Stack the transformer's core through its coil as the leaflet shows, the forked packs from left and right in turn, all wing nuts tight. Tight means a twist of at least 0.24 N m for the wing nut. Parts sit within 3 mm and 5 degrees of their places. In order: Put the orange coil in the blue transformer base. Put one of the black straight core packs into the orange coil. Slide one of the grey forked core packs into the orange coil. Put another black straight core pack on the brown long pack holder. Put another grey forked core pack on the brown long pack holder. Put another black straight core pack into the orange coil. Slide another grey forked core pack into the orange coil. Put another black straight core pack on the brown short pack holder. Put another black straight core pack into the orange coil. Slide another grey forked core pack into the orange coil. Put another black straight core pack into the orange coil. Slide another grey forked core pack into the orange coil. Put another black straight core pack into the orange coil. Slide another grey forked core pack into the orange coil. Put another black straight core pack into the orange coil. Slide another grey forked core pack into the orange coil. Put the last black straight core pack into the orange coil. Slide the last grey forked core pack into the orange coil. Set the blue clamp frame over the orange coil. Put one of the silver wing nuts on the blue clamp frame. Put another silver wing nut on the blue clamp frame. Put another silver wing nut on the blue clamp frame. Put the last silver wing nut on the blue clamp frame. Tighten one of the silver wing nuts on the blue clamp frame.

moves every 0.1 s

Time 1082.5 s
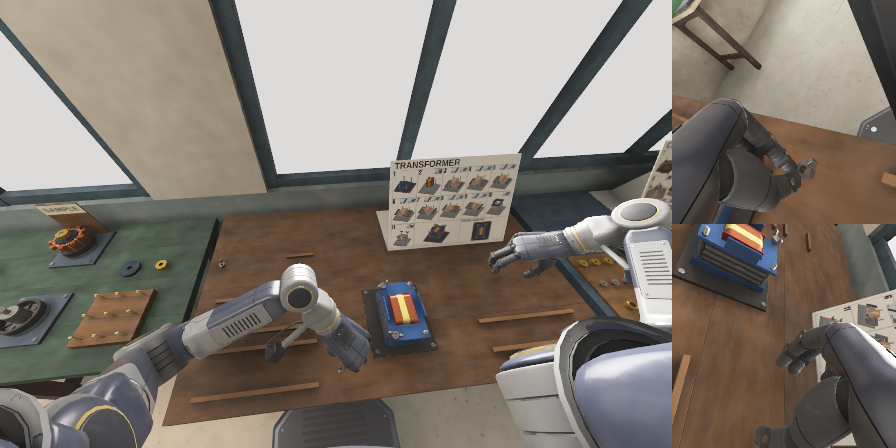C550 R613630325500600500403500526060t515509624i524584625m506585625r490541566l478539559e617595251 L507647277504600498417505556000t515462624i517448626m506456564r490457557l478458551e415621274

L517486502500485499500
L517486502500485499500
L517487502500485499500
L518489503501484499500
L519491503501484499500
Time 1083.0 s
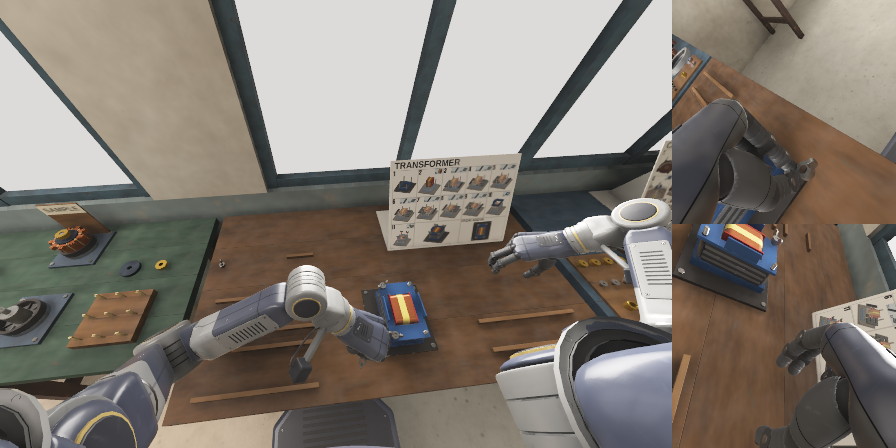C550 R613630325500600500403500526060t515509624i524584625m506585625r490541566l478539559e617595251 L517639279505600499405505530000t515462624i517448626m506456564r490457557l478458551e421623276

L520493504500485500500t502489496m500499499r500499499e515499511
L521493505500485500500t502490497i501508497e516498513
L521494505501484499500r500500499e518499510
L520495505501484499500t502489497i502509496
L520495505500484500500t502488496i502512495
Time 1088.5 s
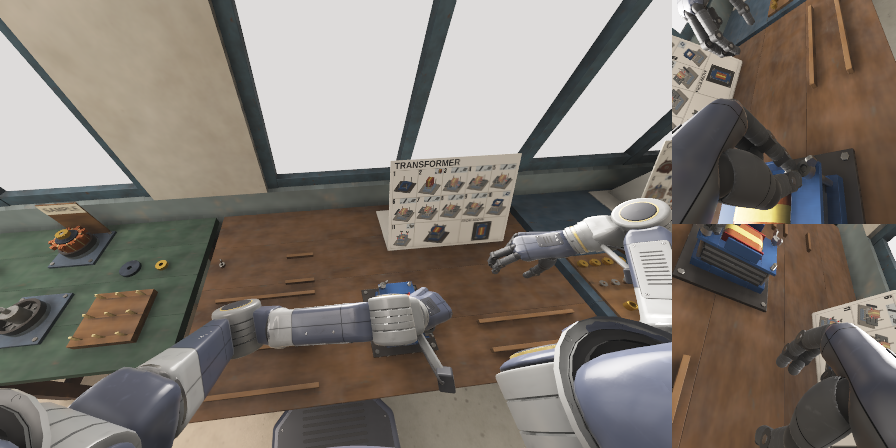C550 R613630325500600500403500526060t515509624i524584625m506585625r490541566l478539559e617595251 L552639294508600505410509457000t516462625i516448626m506455563r490457556l478458551e451620287

L502501500500519500500t502488496i502510496
L502501499500519499500t502486495i502511496
L502501499500520499500t502484494i502513495
L502501499500520500500t502482493i502515494e499486514
L502500499500519500500t503481492i503517492e501486514
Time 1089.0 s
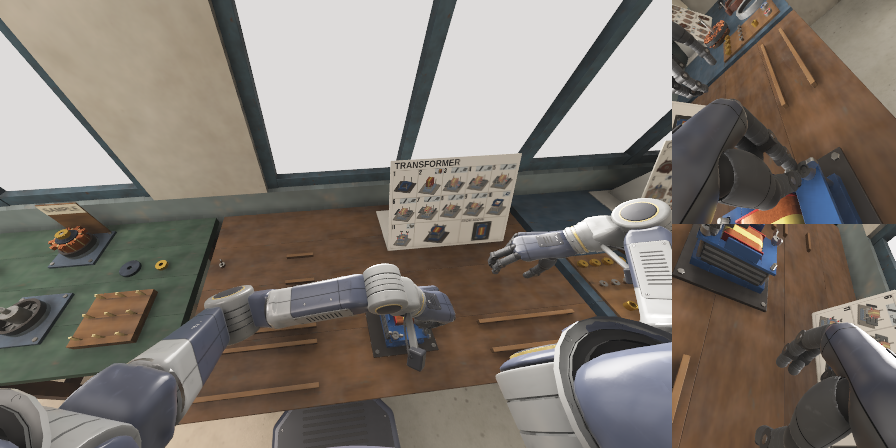C550 R613630325500600500403500526060t515509624i524584625m506585625r490541566l478539559e617595251 L554639294509600502401509493000t516461625i517448626m506455563r490457556l478458551e449615293

L503500499500519500500t503480492i503518492
L503501499500519500500t503480492
L502500499500520499500
L502500499500520499500
L503500499500519500500
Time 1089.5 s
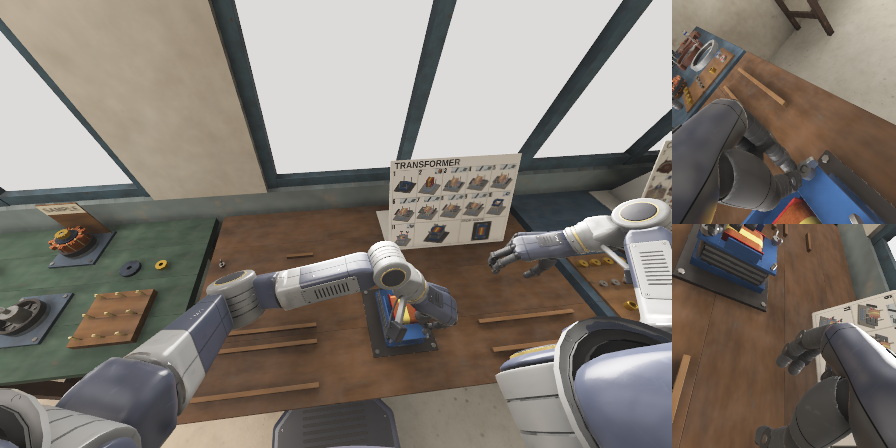C550 R613630325500600500403500526060t515509624i524584625m506585625r490541566l478539559e617595251 L555640294509600498405510529000t516462625i517449625m506455563r490457556l478458551e451609298

L503500498500519500500
L502500498500519500500
L502500498500520500500
L502500498500520500500
L502500497500519500500
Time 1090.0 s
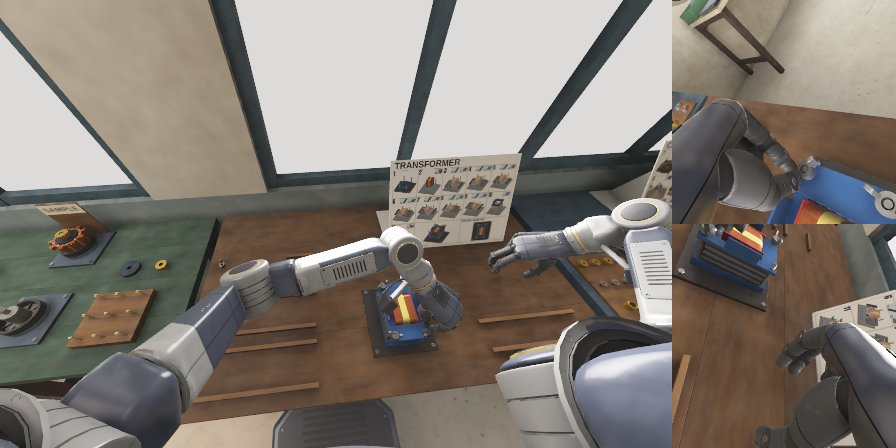C550 R613630324500600500403500526060t515509624i524584625m506585625r490541566l478539559e617595251 L556639294508600495422509562000t517462625i517449625m506455563r490457556l478458551e459604300

L502500497500519500500
L502500497500520500500
L502500497500520500500
L502500496500519500500e524484501
L502500496500519500500t500480492i503516493e524483500
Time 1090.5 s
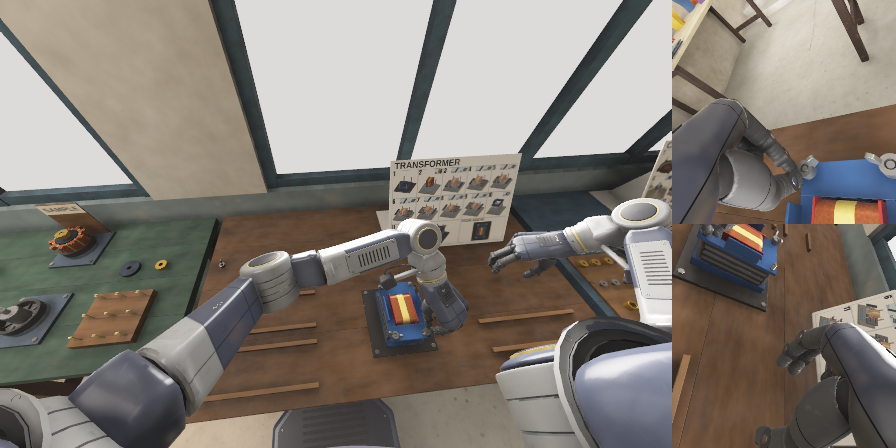C550 R613630324500600500403500526060t515509624i524584625m506585625r490541566l478539559e617595251 L556640293506600492449509585000t517462625i517449625m506455563r490457556l478458551e470598301

L502500496500518500500e524485498
L501500496500512500500
hold
hold
hold
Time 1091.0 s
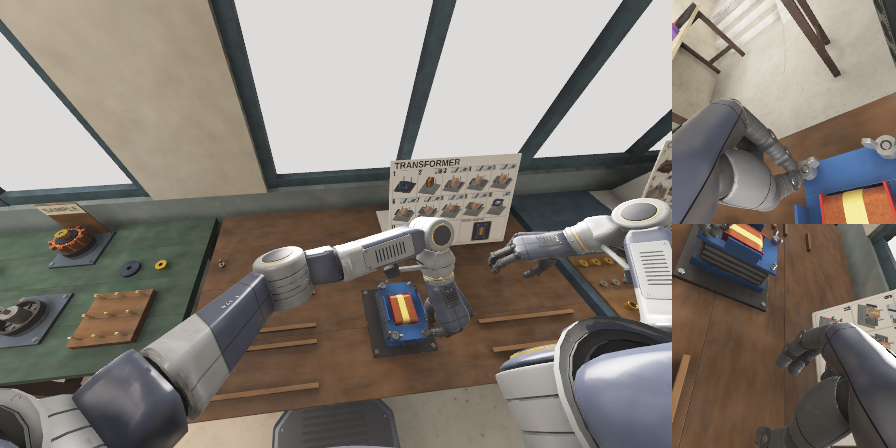C550 R613630324500600500403500526060t515509624i524584625m506585625r490541566l478539559e617595251 L557639292504600491465510593000t517462625i518448625m506455563r490457556l478458551e476594301

L499500499
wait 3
Lt501488496i501511496
Lt500498499i500502499
Lt500501500i500499500
Lt500503500i500498500
Lt500503500i500497500
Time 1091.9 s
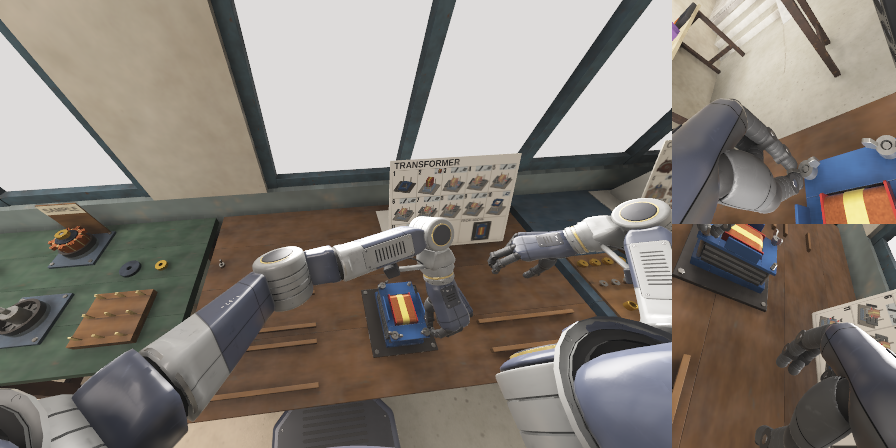C550 R613630324500600500403500526060t515509624i524584625m506585625r490541566l478539559e617595251 L557639292504600491465510593000t517464625i518446626m506455563r490457556l478458551e476594301

Lt499506500i499493500m500501502r500501501l500501501
Lt499506500i498492500m500501505r500502504l500500503
Lt499503500m500500506r500501503l500501504
Lm500500505r500501506
Li499499500m500499504r500501505l501503504
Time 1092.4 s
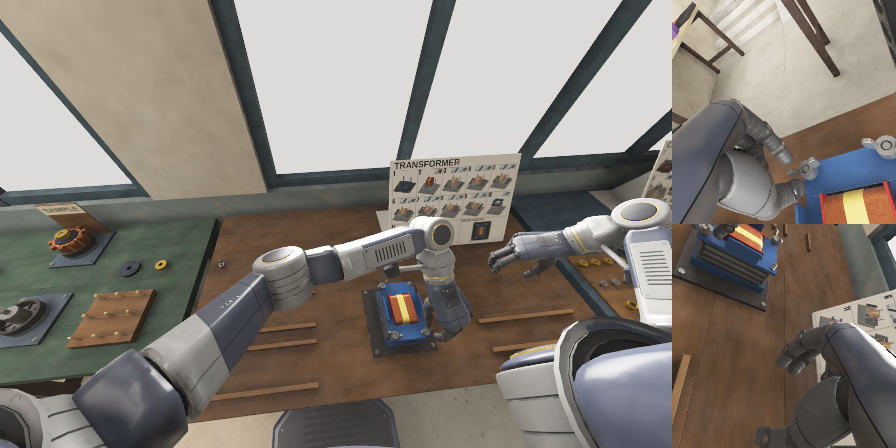C550 R613630324500600500403500526060t515509624i524584625m506585625r490541566l478539559e617595251 L556639292504600491465510593008t515469625i516438626m506455569r490459562l478459555e476594301

Lm500500502r500501505l501502503
Lm500500502r500500502l501501503
Lm500500502r500500502
Ll500500502
Lm500500502l500500501
hold
L500498498m500501501
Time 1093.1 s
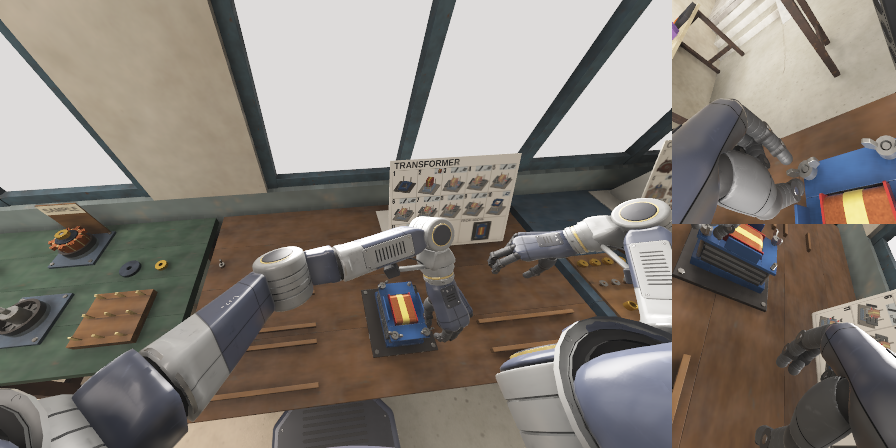C550 R613630324500600500403500526060t515509624i524584625m506585625r490541566l478539559e617595251 L556639292504600491465510593007t515469625i515438626m506455573r490460566l479461560e476594301

L500495498m500501501
L499493499
L496492501500499500500
L492491502500498500500
L488491504500496500500
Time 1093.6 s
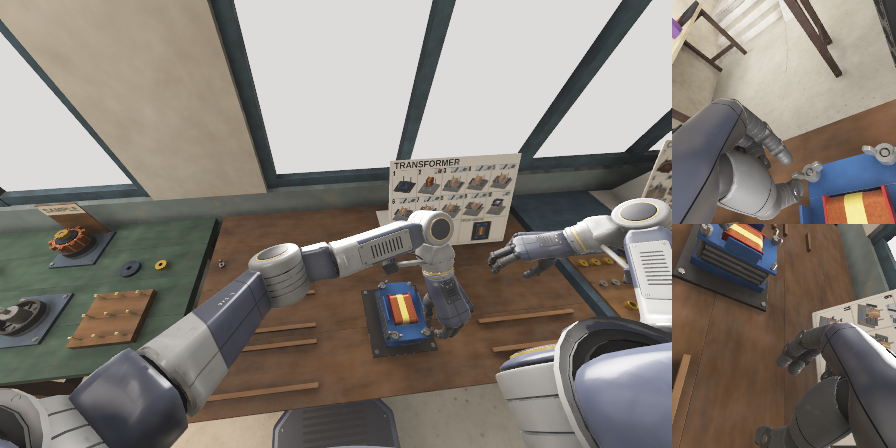C550 R613630324500600500403500526060t515509624i524584625m506585625r490541566l478539559e617595251 L554635293504600492463509592007t515469625i515438626m506456574r490460566l479461560e474594302

L482492506500493500500
L477493508500491500500
L472494511500490500500
L467495514500488501500e462508505
L461497516500486501500e457509502
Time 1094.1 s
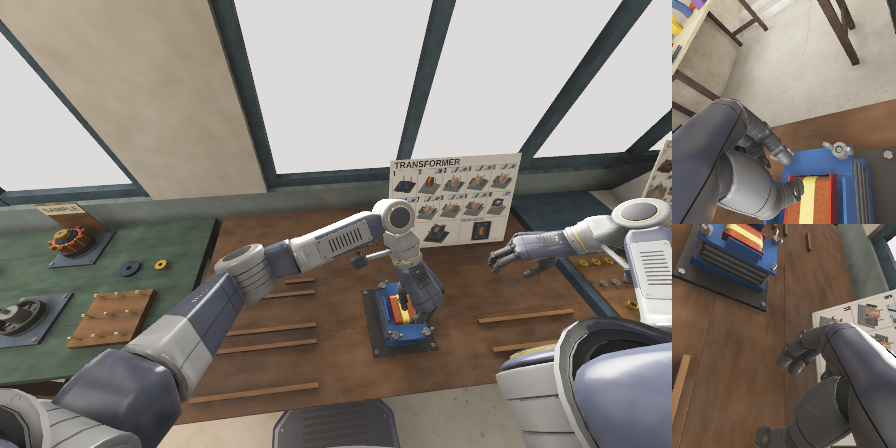C550 R613630324500600500403500526060t515509624i524584625m506585625r490541566l478539559e617595251 L540631300505600493445509583007t515469625i515438626m506456574r490460566l479461560e457598305

L457498517500485501500e454511497
L456499517500484501500e456512493
L456500518500484501500e458511490
L457500519500484501500
L457500518500484501500
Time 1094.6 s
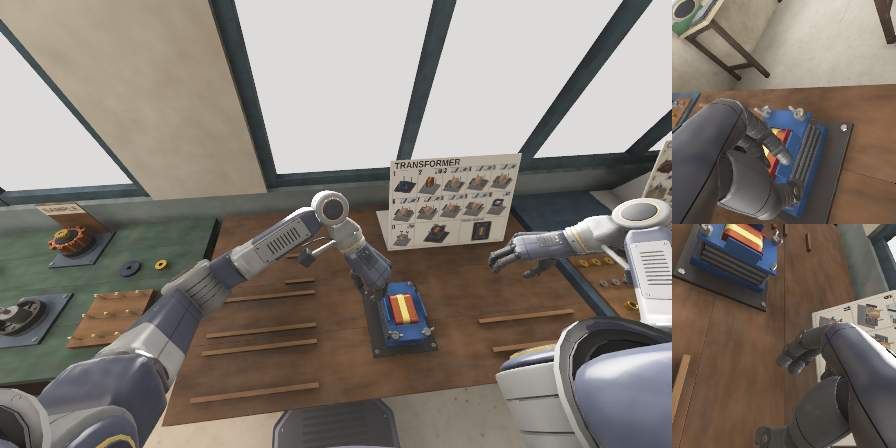C550 R613630324500600500403500526060t515509624i524584625m506585625r490541566l478539559e617595251 L516630310506600495422508562007t515469625i515438626m506456574r490460566l479461560e433605300

L456501517500485501500
L455502516500485501500
L453503516500485501500e469506479
L452505516500485501500e470505478
L452507516500486501500
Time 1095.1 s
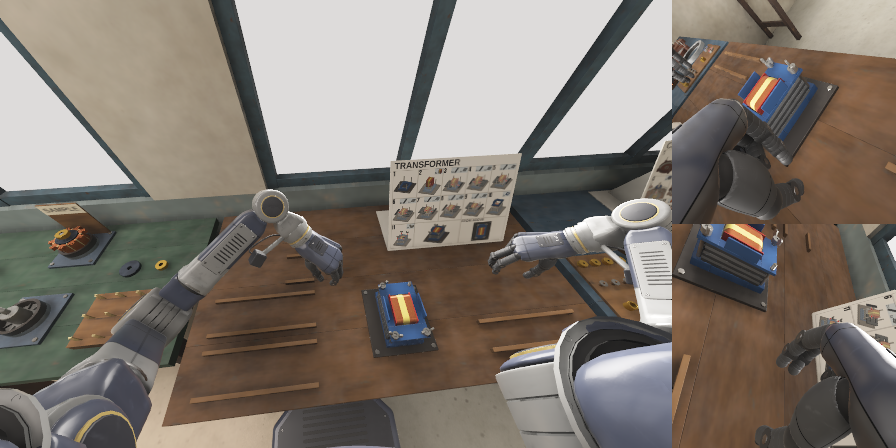C550 R613630324500600500403500526060t515509624i524584625m506585625r490541566l478539559e617595251 L491632320507600497407507537007t515469625i515438626m506456574r490460566l479461560e415611287

L453509514500486501500
L452509514500486501500
L451509514500486501500
L452509515500486501500e484502479
L453510515501486501500e485500481
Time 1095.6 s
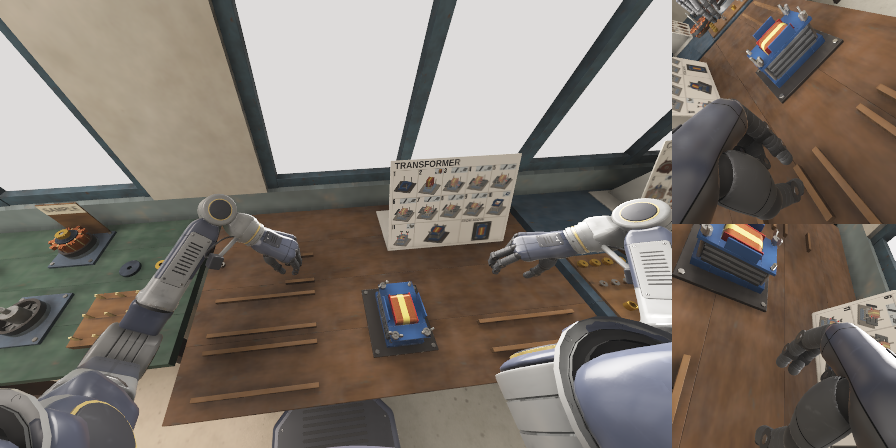C550 R613630324500600500403500526060t515509624i524584625m506585625r490541566l478539559e617595251 L465636329506600498401507511007t515469625i515438626m506456574r490460566l479461560e405615273

L452511515501486501500
L451510515500486501500
L451509515500486501500
L451510515500486501500
L452511515500486501500e490494493
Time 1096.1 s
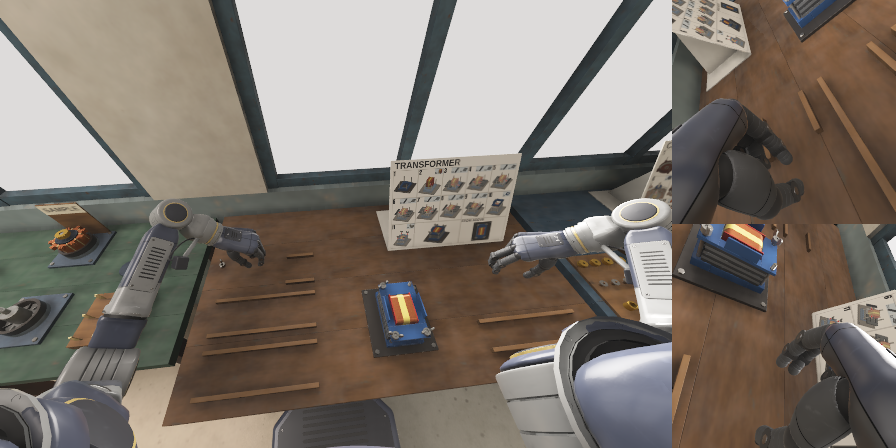C550 R613630324500600500403500526060t515509624i524584625m506585625r490541566l478539559e618595251 L438642337506600500402505484007t515469625i515438626m506456574r490460566l479461560e400615265

L452511516501487501500
L452512516501489501500
L455513516500490500500
L461512515500492500500
L468511513501494501500
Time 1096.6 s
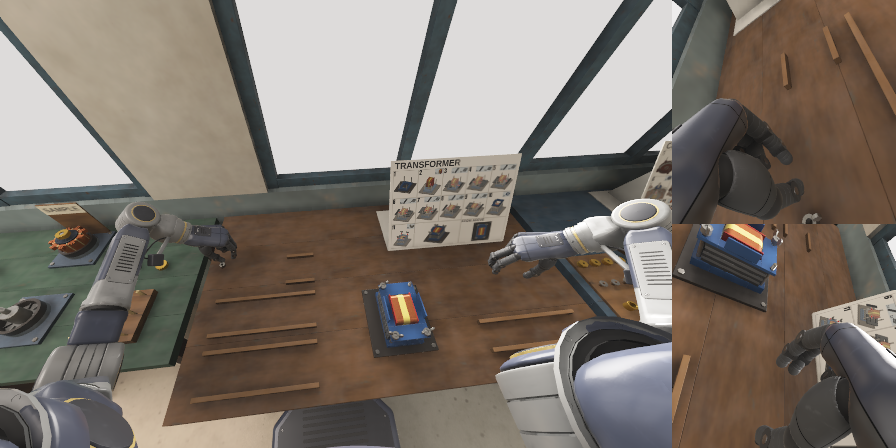C550 R613630325500600500403500526060t515509624i524584625m506585625r490541566l478539559e618596251 L415648347505600501406505465007t515469625i515438626m506456574r490460566l479461560e396611265

L474509510501495501500
L479508508500496501500
L484506506
L490505504
L496503502501499500500
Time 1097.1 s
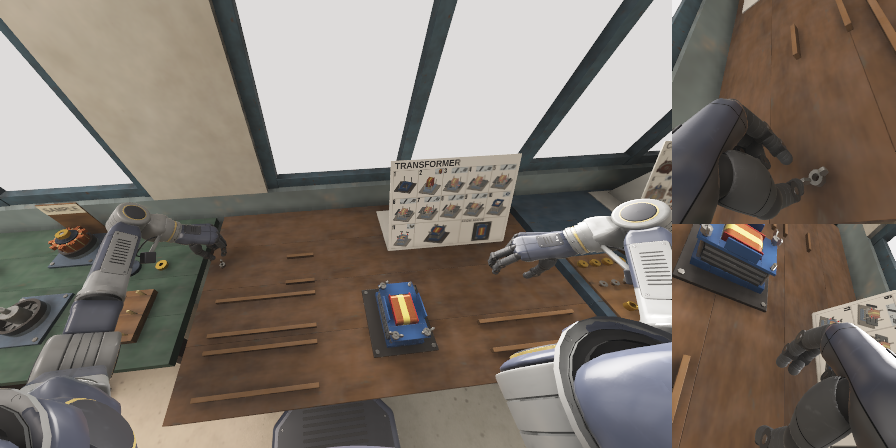C550 R613630324500600500403500526060t515509624i524584625m506585625r490541566l478539559e618596251 L406652351504600501408505461007t515469625i515438626m506456574r490460566l479461560e395608269

L499501500
hold
hold
L500502499
L500504499
L499507499499501500500
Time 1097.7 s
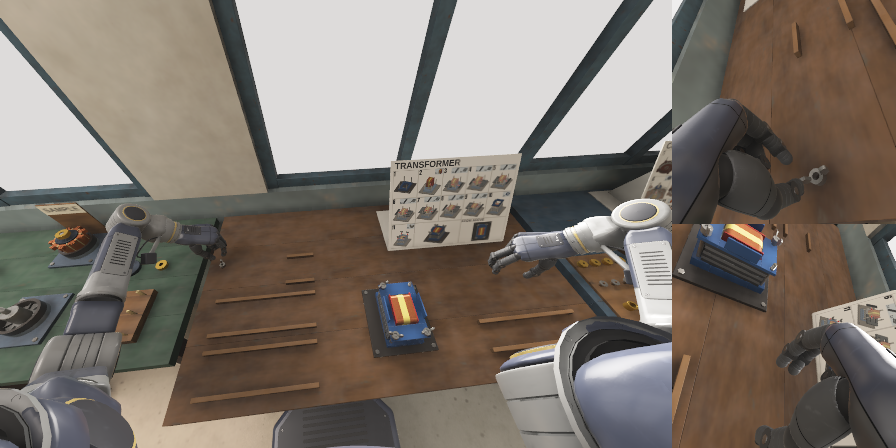C550 R613630324500600500403500526060t515509624i524584625m506585625r490541566l478539559e618596251 L406652351504600502408505460007t515469625i515438626m506456574r490460566l479461560e395608269

L499508499
L499508498500501500500
L499508498
L499508498500501500500e498498501
L499509499
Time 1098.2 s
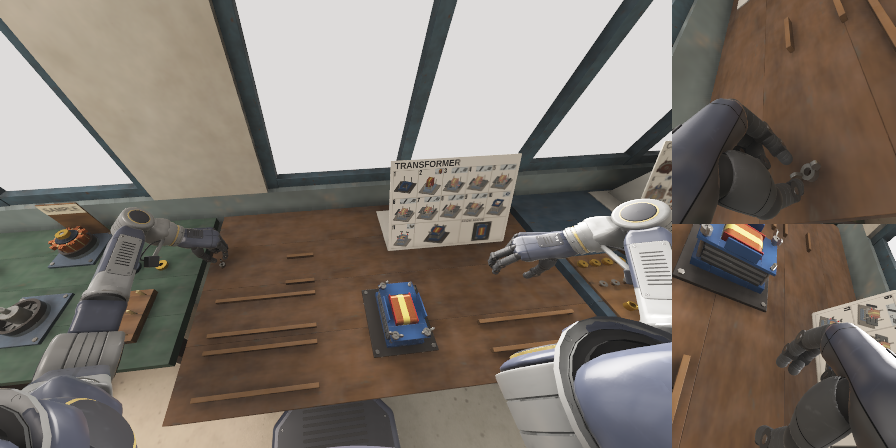C550 R613630324500600500403500526060t515509624i524584625m506585625r490541566l478539559e618596251 L406656350504600501408504462007t515469625i515438626m506456574r490460566l479461560e396608269

L498508499
L500505499
L500503499
hold
hold
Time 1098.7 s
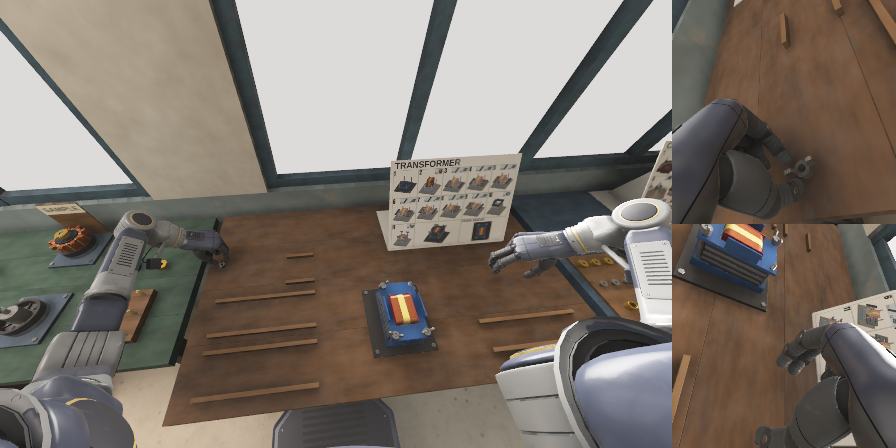C550 R613630324500600500403500526060t515509624i524584625m506585625r490541566l478539559e618595251 L405659350504600501407504462007t515469625i515438626m506456574r490460566l479461560e396608270

hold
L499501499
L499502499501500500500
L499503500
L499503501
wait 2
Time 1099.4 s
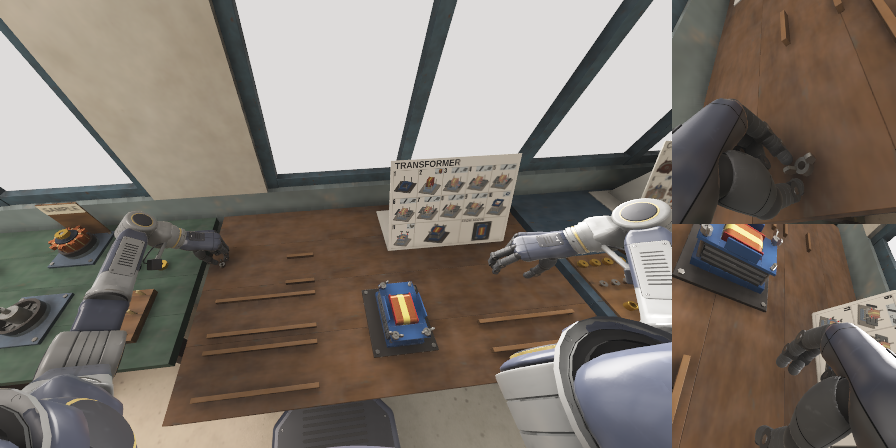C550 R613630324500600500403500526060t515509624i524584625m506585625r490541566l478539559e618595251 L405659351504600502407505462007t515469625i515438626m506456574r490460566l479461560e396608270

L500501499
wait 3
Lt500494500i501506500
hold
Lt500494500i501506500
Lt499495500i500506500
Lt499495500i500506500
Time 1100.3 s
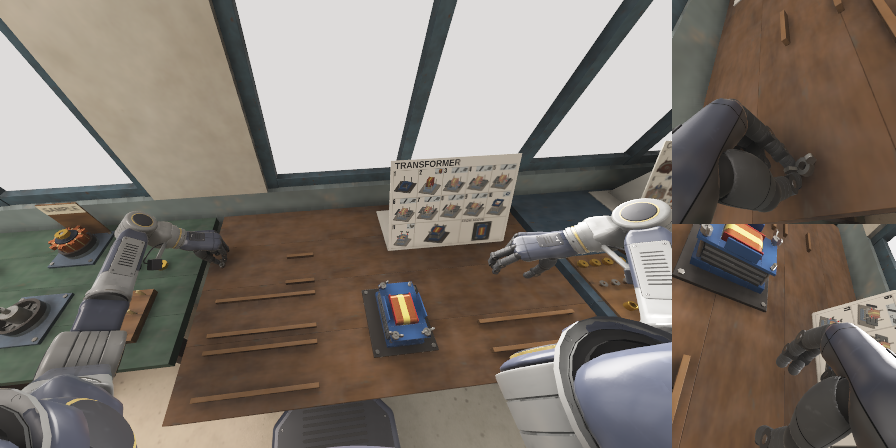C550 R613630324500600500403500526060t515509624i524584625m506585625r490541566l478539559e618595251 L405660351504600502407505462000t515462625i516444626m506456574r490460566l479461560e396609270

Lt500495500
Lt501496498i501506498
Lt501492496i502510496m500500498r500500498l500499498
Lt501489495i502512495m500500497r500500497l501500497
Li502511496m500500497l501500497
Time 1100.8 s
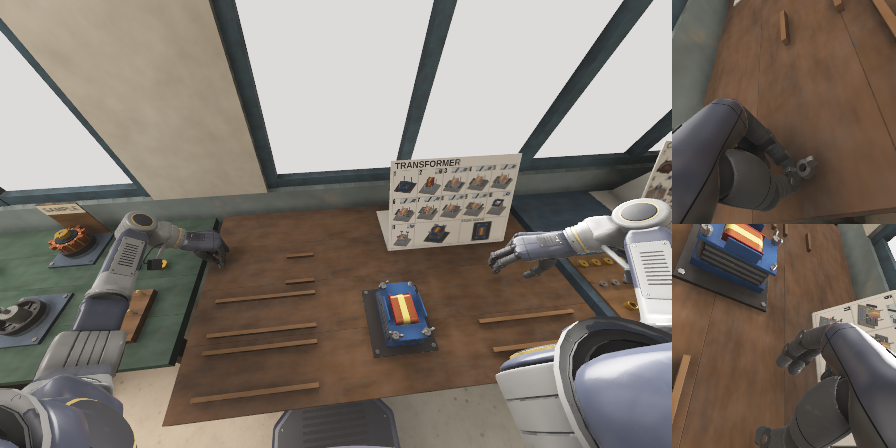C550 R613630324500600500403500526060t515509624i524584625m506585625r490541566l478539559e618595251 L405660351504600502407505462000t515461624i517447626m506456573r490460564l479461558e396609270

Lm500500497r500500497l501499497
L500500499m500500497r500500497l501500498
L500499499t502490497m500500497l500500498
L501498499m500500497r500500497l500500498
L502496498
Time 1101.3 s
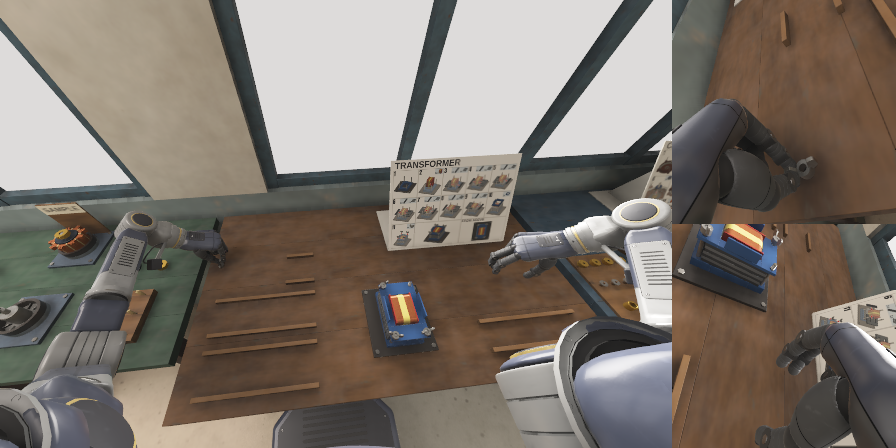C550 R613630324500600500403500526060t515509624i524584625m506585625r490541566l478539559e618595251 L405659351504600502407505462000t515461624i517447626m506456568r490460560l479460554e396609270

L505495498500499500500m500500497r500499497l500499498
L510494497500498500500
L515493497500497500500m500500497l500499498
L518492497500496499500m500499498r499499498
L522491496500495499500
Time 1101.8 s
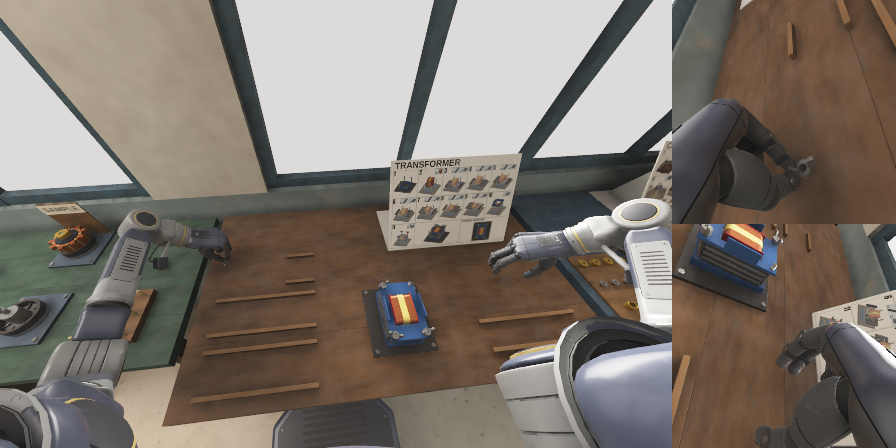C550 R613630324500600500403500526060t515509624i524584625m506585625r490541566l478539559e618595251 L412655350504600502409505458000t515461624i517447626m507456564r490459557l479459551e397611266

L526490495500494500500
L531489493500493500500i501510496m500500499r500498499l500499500e505511487
L534490492500492500500e507511487
L537491491500491500500e511513488
L541491492500491499500e513513490
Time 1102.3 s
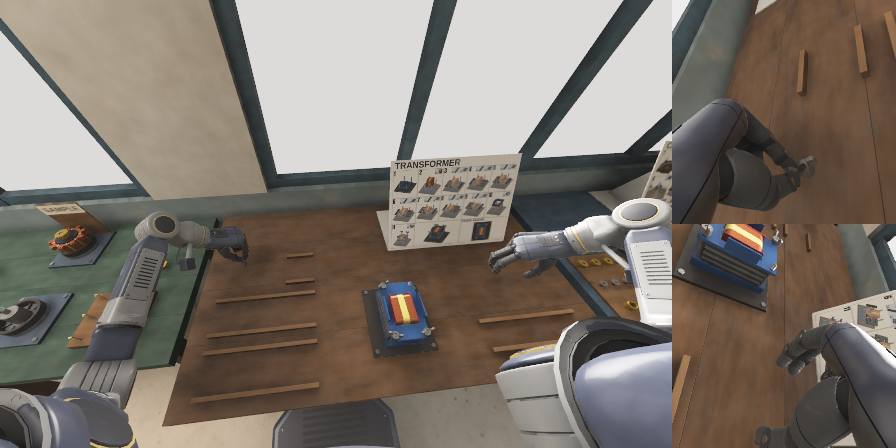C550 R613630324500600500403500526060t515509624i524584625m506585625r490541566l478539559e618595251 L429649346504600503416504446000t515461624i516447626m507455563r490457556l478458551e401618260

L543490492500490499500e513512493
L544489491500490500500e513511496
L544490491500491500500e514510498
L543491492500491499500e514508501
L543492492500490499500e513507503
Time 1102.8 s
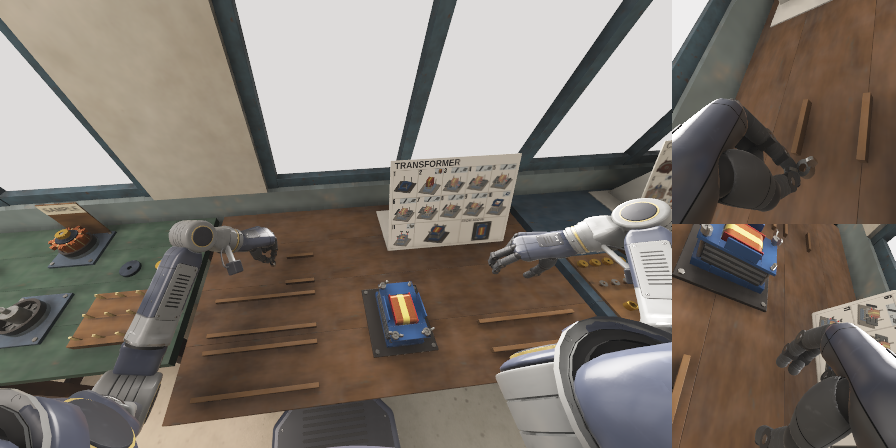C550 R613630325500600500403500526060t515509624i524584625m506585625r490541566l478539559e617595251 L453643342504600503427505431000t515461624i516447626m507455563r490457556l478458551e409624257

L542492491500490500500
L542492492500490500500
L542493493500490499500
L543494493501489499500
L543495492501489500500
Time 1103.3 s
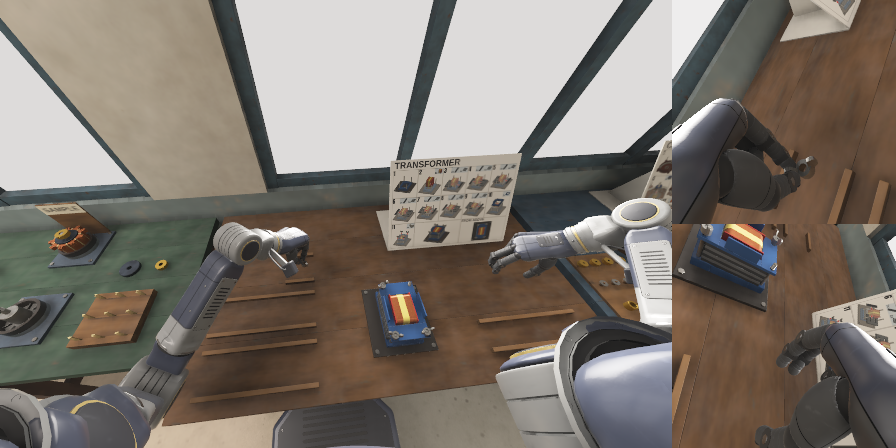C550 R613630325500600500403500526060t515509624i524584625m506585625r490541566l478539559e617595251 L477639339503600504442506418000t515461624i516447626m507455563r490457556l478458551e417627263

L543495492500490500500
L542495492500490499500
L542495491500489499500e518492529
L543495490500489500500
L543495490500489500500
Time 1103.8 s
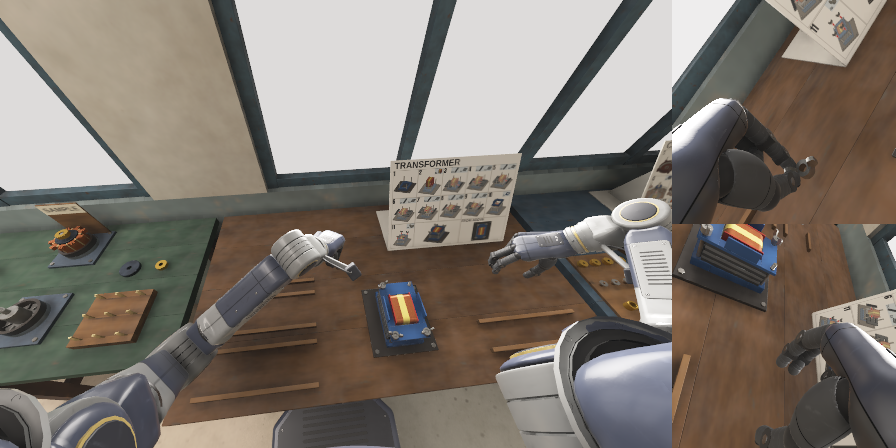C550 R613630325500600500403500526060t515509624i524584625m506585625r490541566l478539559e617595251 L501636334502600505460505409000t515461624i516447626m507455563r490457556l478458551e428624277

L543495490501489499500
L543495489501489499500
L543496488500489499500
L542498488500490500500e541484522
L540500488500490500500e541484517
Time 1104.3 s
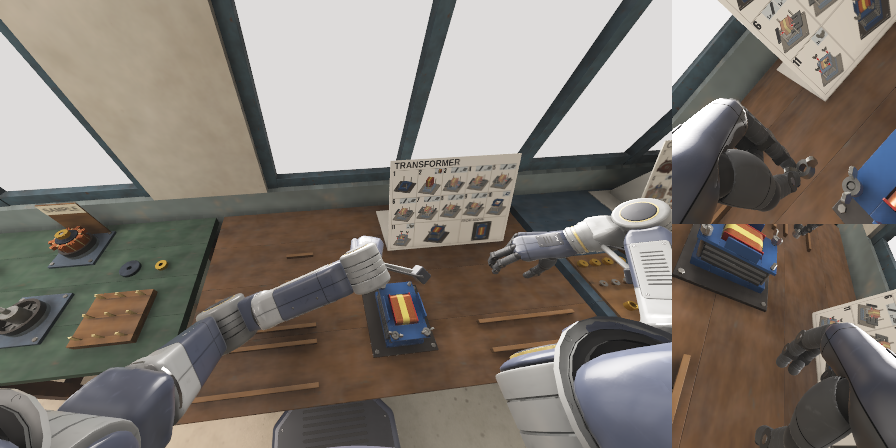C550 R613630324500600500403500526060t515509624i524584625m506585625r490541566l478539559e617596251 L525633329502600505479506402000t515461624i516447626m507455563r490457556l478458551e448618290

L536501489500490499500e539486510
L532502490500491499500e535487505
L527503491500493500500
L522503492500494500500t503489497i502509497
L518504493501495499500
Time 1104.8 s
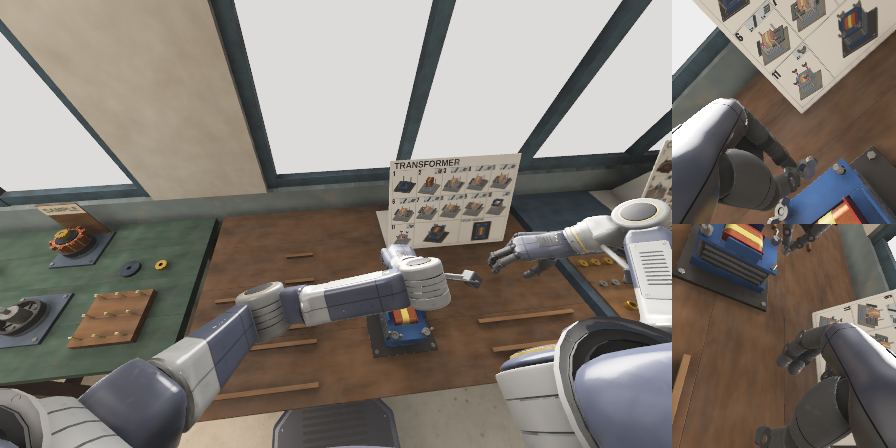C550 R613630324500600500403500526060t515509624i524584625m506585625r490541566l478539559e617595251 L542634324501600505495505400000t515461624i516447626m507455563r490457556l478458551e466612292

L514504493501496499500
L509503494500497500500
L505503496500498500500i501511496
L502503497
L500501499500499500500
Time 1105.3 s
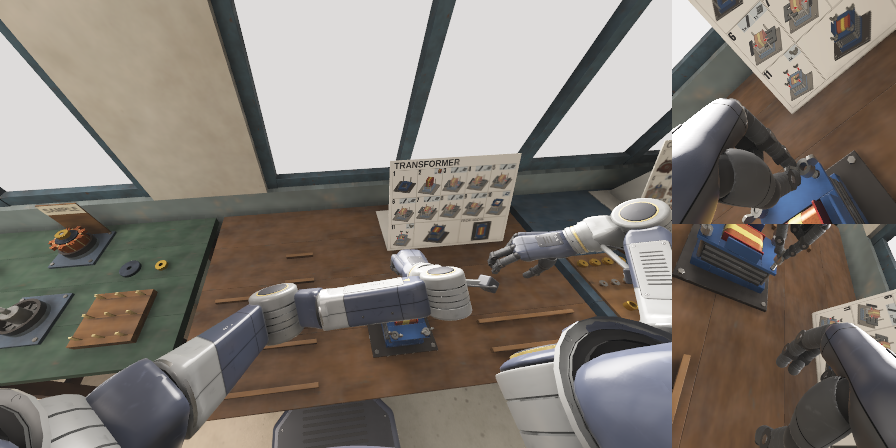C550 R613630325500600500403500526060t515509624i524584625m506585625r490541566l478539559e617595251 L547636322501600506500506400000t516460624i517446626m507455563r490457556l478458551e471611291

hold
L499500499
hold
L499501498501500499500
L498502498501500498500
L497503498502500497500
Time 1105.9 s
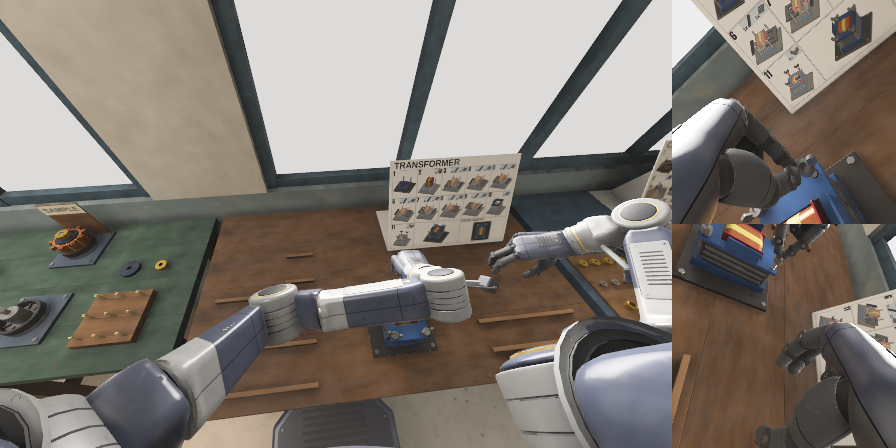C550 R613630324500600500403500526060t515509624i524584625m506585625r490541566l478539559e617595251 L547636322502600506501506400000t516460624i516446626m507455563r490457556l478458551e471611291

L497503498502500497500
hold
L500501499
L500502499
L499502499
